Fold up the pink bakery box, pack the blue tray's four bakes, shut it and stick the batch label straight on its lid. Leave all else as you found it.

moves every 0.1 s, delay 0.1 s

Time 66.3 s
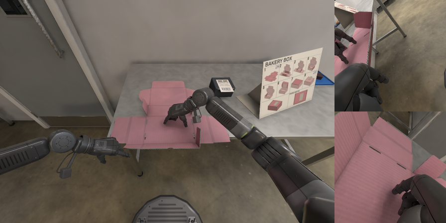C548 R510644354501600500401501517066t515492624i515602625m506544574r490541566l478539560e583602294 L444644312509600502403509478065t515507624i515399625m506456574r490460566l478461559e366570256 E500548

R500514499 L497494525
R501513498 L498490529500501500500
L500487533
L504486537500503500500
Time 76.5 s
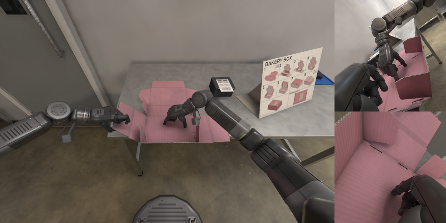C548 R509644355499600501401499517066t515491623i515599625m506544574r490541566l478539560e583603295 L450621336541590512413543475026t517481607i516425608m506456574r490460566l478461559e370575263 E500548

L487509501500498500500
L483503501500499500500
L479498501500499500500
L475493501500499499500
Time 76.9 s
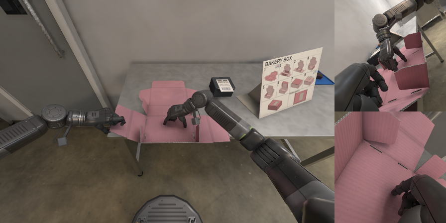C548 R509644355499600501401499517066t515491623i515599625m506544574r490541566l478539560e583603295 L443623336542590514414544473026t517482607i516425608m506456574r490460566l478461559e369575259 E500548

L475492501
L483493501
hold
hold
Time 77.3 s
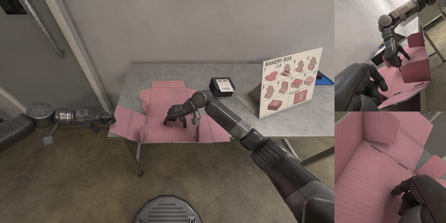C548 R509644355499600501401499517066t515491623i515599625m506544574r490541566l478539560e583603295 L436621336542590514415545473026t517482607i516425608m506456574r490460566l478461559e367572257 E500548

hold
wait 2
L511481515498504505500t500497500i500503500
L521465529497509510500t500495500i500505500e514501541
L533464544498509511500i501505500e524505558
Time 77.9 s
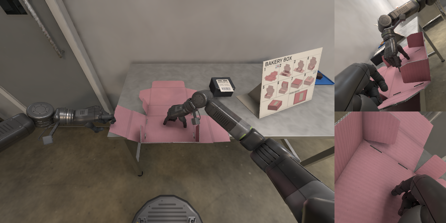C548 R509644355499600501401499517066t515491623i515599625m506544574r490541566l478539560e583603295 L437620337541590512414543474026t517481607i516425608m506456574r490460566l478461559e368572258 E500548

L537481548498507508500i501505500e532508561
L542495552499505505500i500505500e539511561
L542501554500504504500i500504500e545508558
L539507552502504503500t500497500e547506551
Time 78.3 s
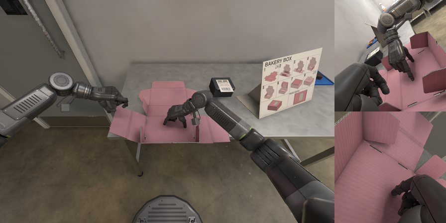C548 R509644355499600501401499517066t515491623i515599625m506544574r490541566l478539560e583603295 L450610354532595506407532483018t517477607i517432608m506456574r490460566l478461559e379576282 E500548

L533510550504503503500t501496500e547504544
L526516547507503503500t500499499i500502499e544504536
L520519546509503503500t501496498i501505498m500500498r500500498l501500499e543503530
L516522544510503503500t500500499i500501500m499500500r500500501l501500500e543502526
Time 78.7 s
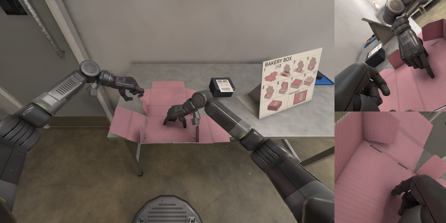C548 R509644355499600501401499517066t515491623i515599626m506544574r490541566l478539560e582603294 L464615376528596509405529490013t517474606i517435607m506456574r490460566l478461559e402578303 E500548

L513522540510502502500t500496499i500503499m500500499r500500499l500500499e542501522
Ri500488502 L508515526508501502500t500500501i499497501m500500501r500500501l500500501
L502507512m500500501
hold
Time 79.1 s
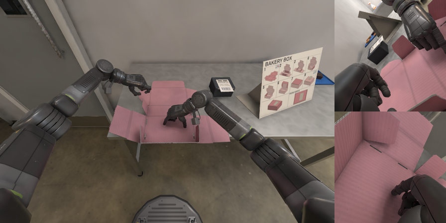C548 R508644354499600501401499517066t516491623i516599626m506544574r490541566l478539560e582603294 L469622389525595518404527496010t517471606i518436607m506457573r490460565l479461559e414577309 E500548

Li500499500
Rt499505500
hold
hold
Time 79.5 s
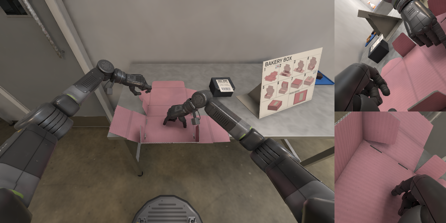C548 R509644354499600501401499517066t515491623i515599625m506544574r490541566l478539560e582603294 L468622390525595519404526495012t517472606i518434608m506457574r490460566l479461560e414577309 E500548

Rt499505501
Rt499506501 L499500500
hold
L500500500
Rt500506501
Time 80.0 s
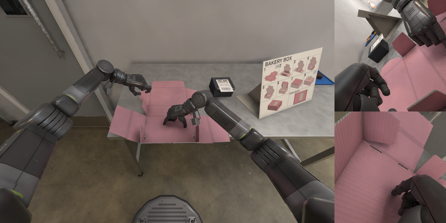C548 R509644354499600501401499517066t515490623i515599625m506544574r490541566l478539560e582603294 L468622389525595520404526495012t517472606i518434608m506457574r490460566l479461560e413577309 E500548

hold
Rt500505501
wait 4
L501508498
L501516496
L500521494
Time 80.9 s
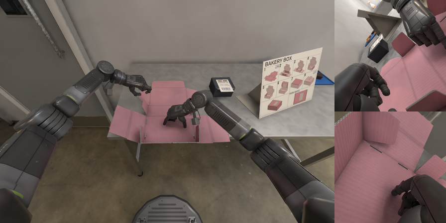C548 R509644354499600501401499517066t515491623i515599625m506544574r490541566l478539560e582603294 L468624389525595519404526495012t517472606i518434608m506457574r490460566l479461560e413578309 E500548

L500520495
L501521494
L501519495
L501512497
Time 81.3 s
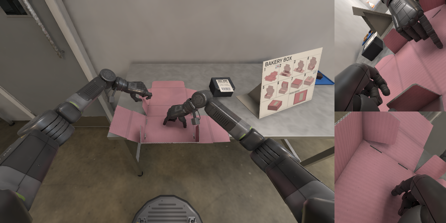C548 R509644354499600501401499517066t515491623i515599625m506544574r490541566l478539560e582603294 L468632386525595519404526495012t517472606i518434608m506457574r490460566l479461560e413582307 E500548

hold
L501501500
Lt500497500i500503500
L500500500t500495500i500505500
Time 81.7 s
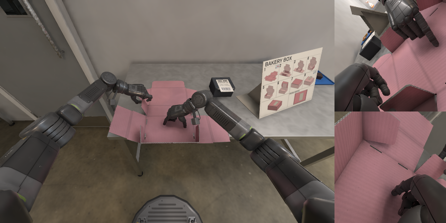C548 R509644354499600501401499517066t515491623i515599625m506544574r490541566l478539560e582603294 L468634386525595520404526495011t517472606i518434608m506457574r490460566l479461560e413584306 E500548

Ri501488502
Li500505500
Rt501505500 Li500505500
Lt500499500i500505500
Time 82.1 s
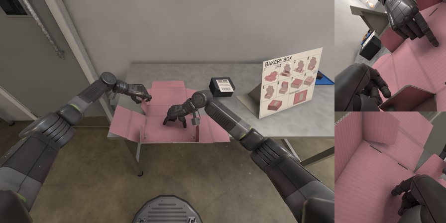C548 R509644354499600501401499517066t515490623i515599625m506544574r490541566l478539560e582603294 L468634386525595520404526495004t517467607i518439608m506457574r490460566l479461560e413584306 E500548

Rt501505501 Lt500503500i500505500
Rt501506501 Li500505500
Rt501506502 Li501505500
Lt500499499i500501499
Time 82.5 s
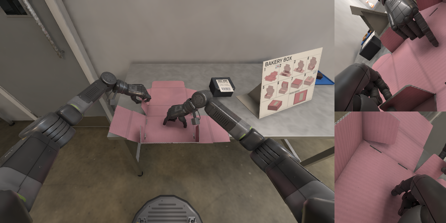C548 R509644354499600501401499517066t516490623i515599625m506544574r490541566l478539560e582603294 L468634386525595519404526495004t517470606i519446608m506457574r490460566l479461560e413584306 E500548

Rt501506501 Lt501492497i501505496m500500499r500500499l500500499
Lt500498500i500503500m500500501r500501500l501500500
Lt500498501r500500501
Rt501505501 Lt501493497i501505497m500500499r500500499l500500499
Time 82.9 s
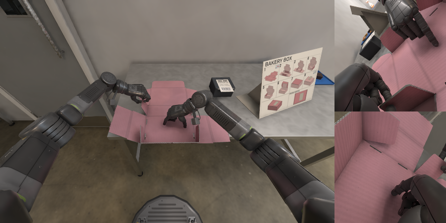C548 R509644354499600501401499517066t516490623i515599625m506544574r490541566l478539560e582603294 L468634386525595520404526495000t517467606i519449608m506457574r490460566l479461559e413584306 E500548

L501499499t502484491i503513489m500500497r500500497l500500497
L504496492501500502500t503478485i504517484r500500497
L507491483502500504500t503479486i504516486m500500497r500500497l501500497
L508490475503499506500t503476485i504519485m500500497r500500497
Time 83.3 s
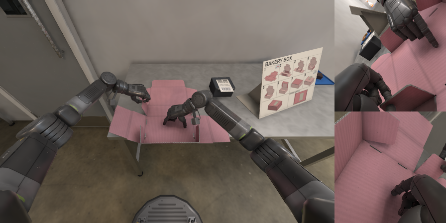C548 R509644354499600501401499516066t516490623i516599625m506544574r490541566l478539560e582603294 L469632383523595521403524495000t517464606i520450606m506456572r490460563l479461557e409584304 E500548

L506493471503499506500m500500497l501499498e469495484
Ri499489502 L504498469503499506500m500500497r500500497l500500498
L502502468503499507500t506477484i505520482m500500497l500500498
L501506468503499507500i505521482m500500497r500499497l500500498
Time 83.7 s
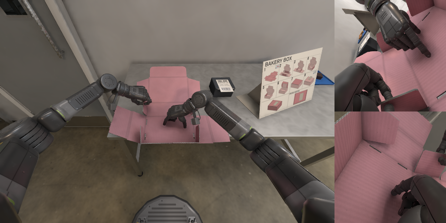C548 R509644354499600501401499516066t516490623i516599626m506544574r490541566l478539560e582603294 L470629374514595527402517494000t515463606i520449608m506455568r490460560l479460554e398582298 E500548

L501511468502499507500
L500516470502499507500m500500497l500499498
Ri500488502 L500520471502499507500m500500497r499499498
L499523475502498506500
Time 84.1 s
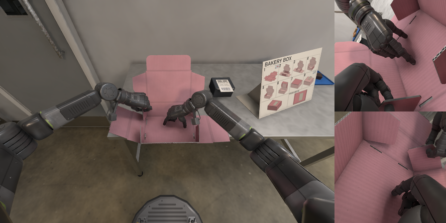C548 R509644355499600501401499516066t515491623i515599625m506544574r490541566l478539560e582603295 L470631364506594532401509493000t515463606i519450607m506455564r490459557l479459552e391581294 E500548

L499524481501498505500
L498522489501499504500r500498499l500499499
Rt503505500 L498518496500499503500
Rt503505501 L497514500
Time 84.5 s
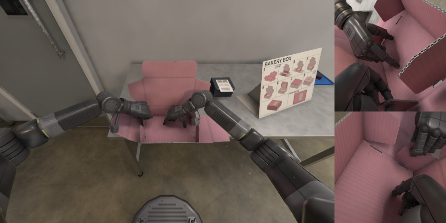C548 R509644355499600502401499516066t514491623i514599625m506544574r490541566l478539560e582603295 L471636358501594535400504492000t516464606i520450607m506455563r490457556l478458551e389582291 E500548

Rt504505501
Ri501488502 L497510503i505520484
hold
Rt504505501
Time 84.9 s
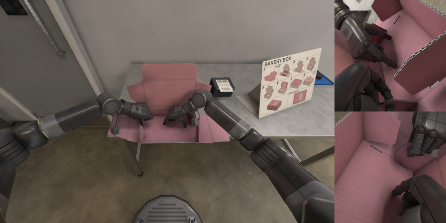C548 R509644355499600502401499516066t514491623i514599625m506544574r490541566l478539560e582603295 L471637358501594535400504492000t516464606i520450606m506455563r490457556l478458551e389582291 E500548

Ri502488503
R505500498t504503500i502489502
R507476495t504500500i502492502
R510452493e517482507
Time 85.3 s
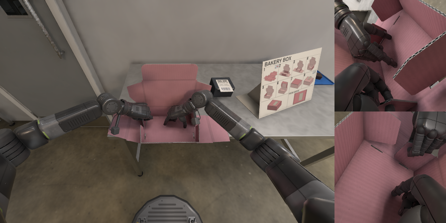C548 R510642353501600500401500516059t518493623i516591627m506544574r490541566l478539560e584602295 L471637357501594535400504492000t516464606i520450606m506455563r490457556l478458551e389582290 E500548

R511437493499500499500t498495500i500508498
R519445487498499499500t497496500i499512497
R531461479498498500500i499512497
R544478472499496500500
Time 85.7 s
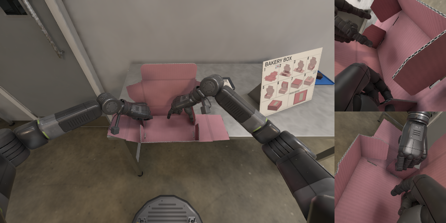C548 R517621348501600499401501515070t516488623i516603625m506544574r490541566l478539560e593595296 L471637357501594535400504492000t516464606i520450606m506455563r490457556l478458551e389582290 E500548

R553489468499495500500
R556495466499495500500i500501500
R558497464499495500500
R546498471499495500500
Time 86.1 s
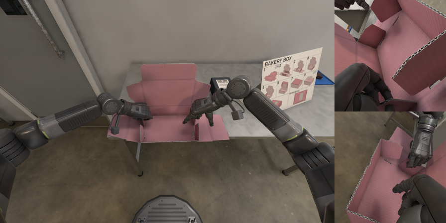C548 R535618337501600499401501510072t516488623i516606624m506544574r490541566l478539560e606593286 L470637358501594535400504492000t516464606i520450606m506455563r490457556l478458551e389582290 E500548

R525499484
hold
R499500501
hold
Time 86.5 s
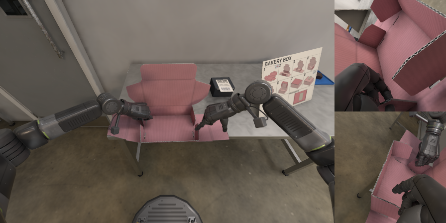C548 R544618331501600499400501507071t516488623i516604624m506544574r490541566l478539560e615590277 L470637358501594535400504491000t516464606i520450606m506455563r490457556l478458551e389582290 E500548

hold
hold
R499500502
R499501502
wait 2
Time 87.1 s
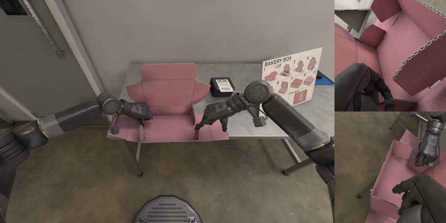C548 R544618331501600499400501506071t516488623i516604624m506544574r490541566l478539560e615590277 L470637358501594535400504491000t516464606i520450606m506455563r490457556l478458551e389582290 E500548

R499500501
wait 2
Rt517508502i501507498m500500505r500499501
Rt547538497i504517492m498510532r499500517l500499506
Rt559569480i508530481m497553551r496527548l497507530
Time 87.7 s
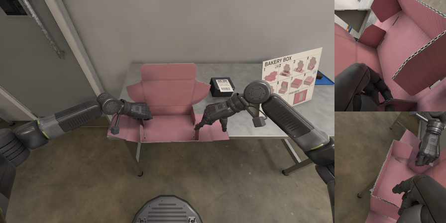C548 R544618331501600499400501507069t525492624i516608623m506543577r490540567l479539560e615590277 L470637358501594535400504491000t516464606i520450606m506455563r490457556l478458551e389582290 E500548

Rt538589460i509528480m498598529r493579546l487542544
Rt497583454i507522481m500598495r493598516l480575524
Rt478553469r496577484l484574496
Rt484519490i501504496m501516488r500526487l494539487
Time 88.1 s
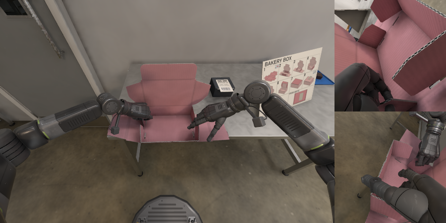C548 R544618331501600499400501507036t573590581i526641600m504643612r483624614l462594604e615590277 L470637358501594535400504491000t516464606i520450606m506455563r490457556l478458551e389582290 E500548

Rt494504499i500492506m500497502r500505496l499514489
Rt501498501i498470515m500477513r501490507l500501499
Rt502497502i497450511m500455513r502470510l503486507
Ri498454501m501446502r503451505l507465509
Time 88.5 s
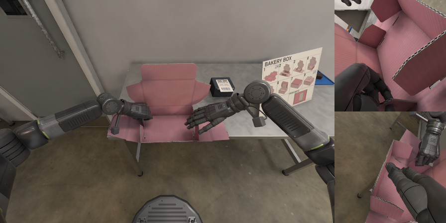C548 R544618331501600499400501507014t561600577i525623610m504635615r483632608l460618590e615590277 L470637358501594535400504491000t516464606i520450606m506455563r490457556l478458551e389582290 E500548

Rt504497502i499468492m501458493r503453495l508456501
Rr502473493l505470495
Rt501498501l502486495
Rr500497498l500495497
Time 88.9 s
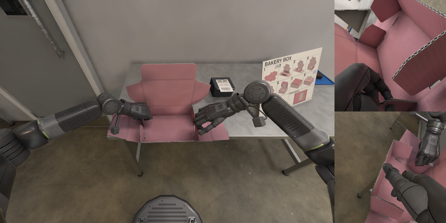C548 R544618331501600499400501507000t565597579i523582605m505586612r487582608l468574594e615590277 L470637358501594535400504491000t516464606i520450606m506455563r490457556l478458551e389582290 E500548

Ri500492497m500491496r500490494l501490494
R499503503i500494496m500493495r500492494l501493494
R499506504501499500500t499501500i500494496m500493495r500493495l501495496
R499508505t497502500i499495497m500495497r500495497l501497498
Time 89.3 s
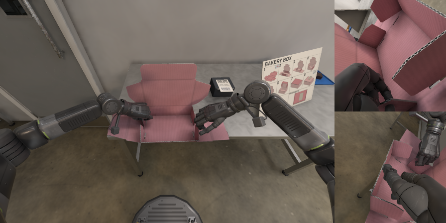C548 R544619331501600499400501507000t564595580i523574601m505577607r487572602l469564587e615590277 L470637358501594535400504491000t516464606i520450606m506455563r490457556l478458551e389582290 E500548

R499508506501499500500t501500500i499497499m500496499r500497499
R499509506t501499500m500498500l500498500
R499509506500499501500
R499510506
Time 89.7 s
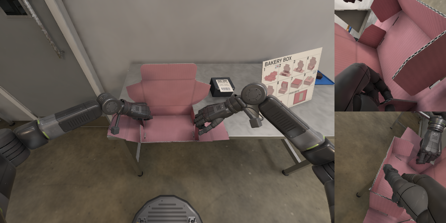C548 R544621333501600500400501505000t564596580i522571600m505573605r487568600l470561586e614591277 L470637358501594535400504491000t516464606i520450606m506455563r490457556l478458551e389582290 E500548

R499510506500499500500
R499510508
R499508511
R499506514
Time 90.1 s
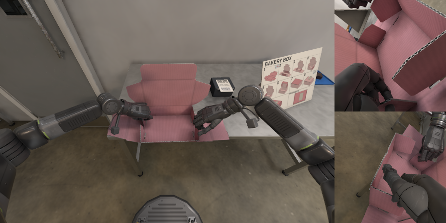C548 R544626336501600500400501504000t564595580i522571600m505573606r487569600l469561587e612593279 L470637358501594535400504491000t516464606i520450606m506455563r490457556l478458551e389582290 E500548

R499505514
R499505514
R499505514
R500506514
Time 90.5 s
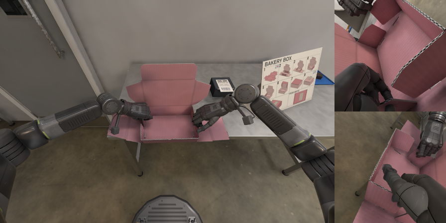C548 R544628341500600500400500504000t564595580i522571600m505573606r487569600l469561587e609594281 L470637358501594535400504491000t516464606i520450606m506455563r490457556l478458551e389582290 E500548

R499507513
R499507513m499500501
R499507513
R499507513501500500500
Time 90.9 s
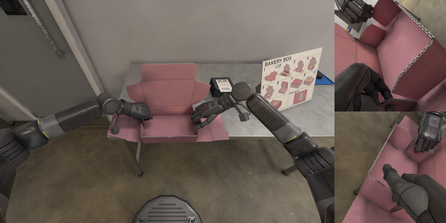C548 R544631346500600500400500504000t564595580i522571600m505573606r487569600l469561587e606595285 L470637358501594535400504491000t516464606i520450606m506455563r490457556l478458551e389582290 E500548

R499508511
R500507508503500500500
R500507504505500500500i501500501m501500499
R500508502506500499500
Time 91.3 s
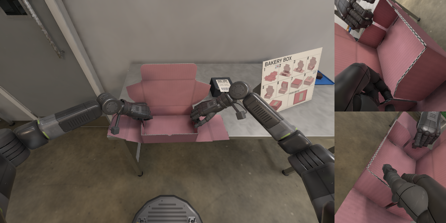C548 R543633350500600502400500504000t564595580i522571600m504573606r487568600l469561587e604595285 L470637358501594535400504491000t516464606i520450606m506455563r490457556l478458551e389582290 E500548

R500509500505500499500
R500509500503500499500r500500501
R501509499501500498500
hold
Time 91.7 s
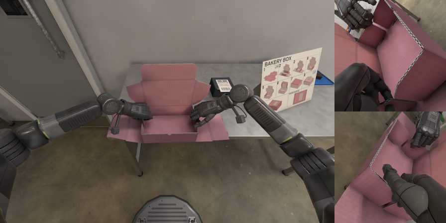C548 R543634351498600510400498504000t564595580i523570599m505573606r488568600l469561587e606596283 L470637358501594535400504491000t516464606i520450606m506455563r490457556l478458551e389582291 E500548

hold
hold
Ri500500502 L497508501t503483490i503515489
L496507501499499501500t501495498i501505498
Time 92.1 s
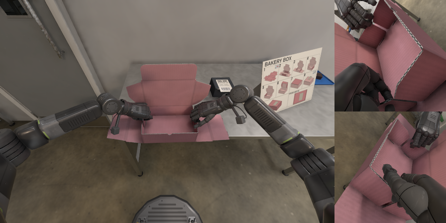C548 R543634351499600510400498504000t564595580i523571599m505573605r488568600l469561587e606596283 L470637358501594535400504492000t516464606i520450606m506455563r490457556l478458551e389582291 E500548

Ri501500503 L496506501t500501500i500500501
Rr499501501 L496506501499498502500t500502500i500499500
L496504501t500503500i500498500
L496501500499499501500t500501500i500499500
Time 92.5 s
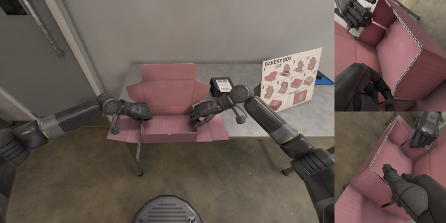C548 R543633351498600510400498504000t564595580i523570600m505573605r487568601l469561587e606596283 L470637358499594534401503490000t516466606i520449607m506455562r490457556l478458551e389582290 E500548

L496493500t500504500i499496500
Ri500501502r500501501 L497482500498499500500i499493500m500501503r500502502l500501502
R501509498 L495469499496498497500t501508501i498487500m500502508r500501504l500501503e493484501
L489463497492498494500t500512501i498484501r500503505l501502506
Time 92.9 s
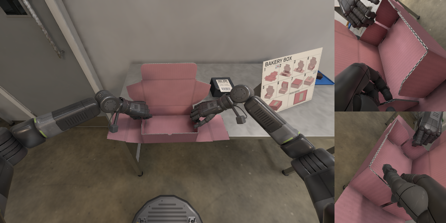C548 R543633351498599510400498504000t564595580i523570600m505573605r487569601l469561587e606596283 L469633357499595533401502489005t516469605i519443607m506456564r490458557l478459551e389581290 E500548

Ri500501502r500500501 L477460494486496488500t499513501i497484500m500501507r500501506l500500504
L468460491482494483500t499509500i498489500m500499504r500500504l500500502
L455465490484493480500t500502500m500499503r500500504l500500502
L446473489490493479500r500500502
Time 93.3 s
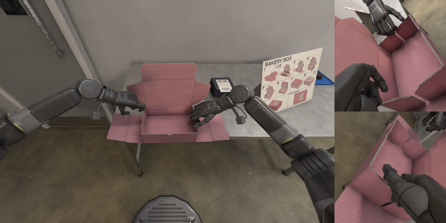C548 R543634351498599510400498504000t564595580i522571601m505573605r487569601l469561587e606596283 L460618354514598515403517481027t515483607i516426607m506457573r490459563l478460556e382575286 E500548

Ri501501501r500499501 L438482489496492478500t501499500r500500502
L432487489501492478500l500500502
Ri501501500 L429491490505491478500r500500501e477493451
L432494490506491480500
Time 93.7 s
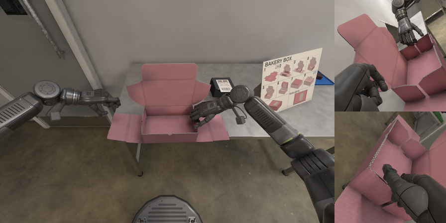C548 R543633351498599511400498504000t564595580i523571601m505573605r487568601l469561587e606596283 L433610349543589516417546470026t516482607i516425607m506456574r490460566l478460559e369572264 E500548

L455497494504494487500l501501501
L481499498
hold
hold
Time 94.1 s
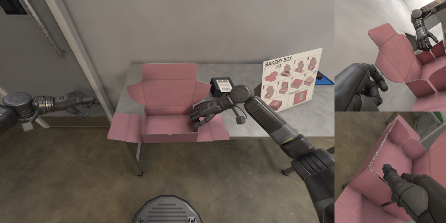C548 R543633351499599511400498504000t564595580i523571600m505573605r487568601l469561587e607596283 L422608348553582522424557468026t516482607i516425607m506456574r490460566l479461560e367571258 E500548

hold
Ri500500501
hold
L502500500
hold
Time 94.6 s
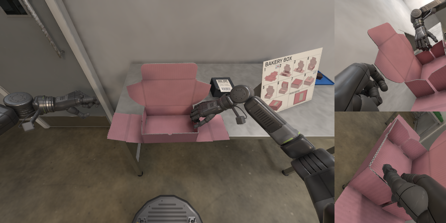C548 R543633351499599511400498504000t564595580i523571600m505573605r487568601l469561587e606596283 L422609348552582522424557467026t516482607i516425607m506456574r490460566l479461560e367571258 E500548

Ri500499500
hold
hold
Li500500501
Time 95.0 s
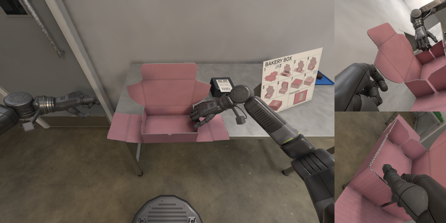C548 R543633351499599511400498504000t564595580i522570600m505573605r487568601l469561587e606596283 L422609347552582522424557467026t516482607i516425607m506456574r490460566l479461560e367571258 E500548

Lt501502504i500497506m500500505r500500501
Lt502509513i500487515m499499521r500502512l500501504
Ri501501501 Lt501519517i502477516m498472544r498488541l501500525
Lt498526511i504475509m498446544r497461553l497476546
Lt499520504i505485502m499447528r496435541l491442540
